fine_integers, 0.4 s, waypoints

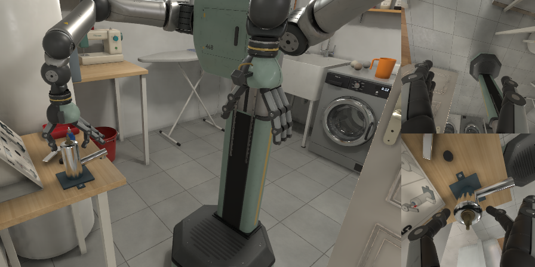R 621 -206 129, 0 0 -100, -88 47 0, 69, tips 0 -44 145, 23 101 131, 0 43 146, -23 102 129. L 422 332 332, 0 0 -100, 0 -100 0, 126, tips 0 76 145, 23 -74 147, 0 -74 147, -23 -74 147. Base. Camera 913 622 573, -67 -60 -44, -68 73 5
62090,-20550,12868,-16090,26936,-44,6905,0,-4418,14524,2303,10062,13101,0,4256,14639,-2303,10229,12928,42222,33237,33163,-31411,2,32,12610,0,7573,14487,2303,-7407,14654,0,-7407,14654,-2303,-7407,14654,0,0,0

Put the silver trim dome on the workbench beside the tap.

62088,-20583,12883,-16214,26873,-47,6097,0,-3919,14524,2303,10276,12895,0,3706,14639,-2303,10236,12920,42219,33267,33155,-31404,2,17,12610,0,7575,14485,2303,-7409,14653,0,-7409,14653,-2303,-7409,14653,-8,-39,0
